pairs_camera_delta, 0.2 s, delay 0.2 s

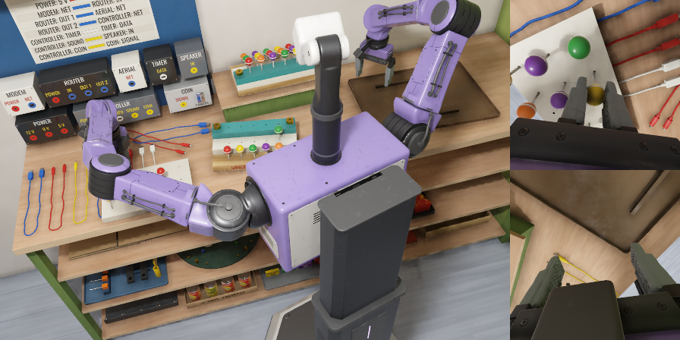R 389 -308 1595, 9 68 73, 80 39 -46, 94. L -421 -21 1542, 10 68 73, 34 -71 62, 24. Base. Camera 1159, -9 -68 -73

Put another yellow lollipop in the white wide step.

R: position x=+0 y=+0 z=+0 rotation rx=+0.1 ry=+0.0 rz=+0.1 grip=+1 | L: position x=-2 y=-14 z=-15 rotation rx=-0.1 ry=+0.1 rz=+0.0 grip=-6 | base forward=+0 left=+0 turn_left=+0.0
